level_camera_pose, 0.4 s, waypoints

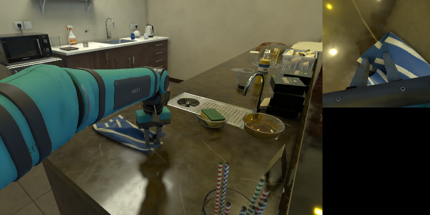R -31 410 571, -3 100 -1, -94 -3 -35, 30. Camera 424, 0 44 90, 100 0 0
R492603393497600499406497465030

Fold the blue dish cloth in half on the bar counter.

R492603392499600499409498458042
